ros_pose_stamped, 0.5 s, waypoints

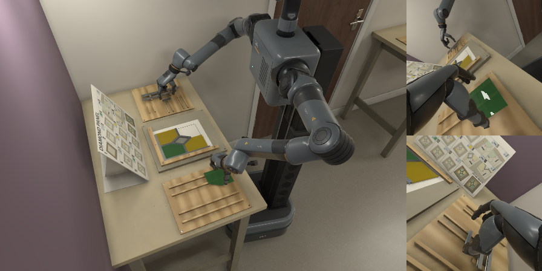R 509 -312 61, 3 1 -100, 96 28 3, 41, tips 17 7 124, 27 86 125, 6 44 75, -13 40 66. L 332 237 52, 10 -1 -99, -20 98 -3, 95, tips 16 9 123, 29 -101 125, 6 -103 125, -13 -40 66. Base. Camera 539 942 1061, -13 -67 -73, -98 18 0
right_pose: {position: {x: 0.5091, y: -0.3118, z: 0.0611}, orientation: {x: 0.599, y: 0.801, z: 0.015, w: 0.007}}
right_gripper: {position: 0.0411}
right_thumb: {thumb_x: 0.0167, thumb_y: 0.0072, thumb_z: 0.1236}
right_index: {index_x: 0.0271, index_y: 0.0857, index_z: 0.1253}
right_middle: {middle_x: 0.0056, middle_y: 0.0438, middle_z: 0.0746}
right_ring: {ring_x: -0.0131, ring_y: 0.0405, ring_z: 0.0663}
left_pose: {position: {x: 0.3323, y: 0.2371, z: 0.0516}, orientation: {x: -0.103, y: 0.993, z: -0.008, w: 0.052}}
left_gripper: {position: 0.0950}
left_thumb: {thumb_x: 0.0163, thumb_y: 0.0093, thumb_z: 0.1225}
left_index: {index_x: 0.0286, index_y: -0.1012, index_z: 0.1251}
left_middle: {middle_x: 0.0056, middle_y: -0.1030, middle_z: 0.1248}
left_ring: {ring_x: -0.0131, ring_y: -0.0400, ring_z: 0.0662}
base: {forward: 0.0000, left: 0.0000, turn_left: 0.000}

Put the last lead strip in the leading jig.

right_pose: {position: {x: 0.5131, y: -0.3303, z: 0.0566}, orientation: {x: 0.634, y: 0.773, z: 0.007, w: 0.004}}
right_gripper: {position: 0.0415}
right_thumb: {thumb_x: 0.0168, thumb_y: 0.0064, thumb_z: 0.1236}
right_index: {index_x: 0.0268, index_y: 0.0860, index_z: 0.1252}
right_middle: {middle_x: 0.0056, middle_y: 0.0438, middle_z: 0.0747}
right_ring: {ring_x: -0.0132, ring_y: 0.0405, ring_z: 0.0664}
left_pose: {position: {x: 0.3324, y: 0.2373, z: 0.0515}, orientation: {x: -0.103, y: 0.993, z: -0.008, w: 0.051}}
left_thumb: {thumb_x: 0.0163, thumb_y: 0.0096, thumb_z: 0.1236}
left_index: {index_x: 0.0283, index_y: -0.1029, index_z: 0.1243}
left_middle: {middle_x: 0.0056, middle_y: -0.1027, middle_z: 0.1248}
left_ring: {ring_x: -0.0134, ring_y: -0.0400, ring_z: 0.0656}
base: {forward: -0.0001, left: 0.0000, turn_left: 0.000}
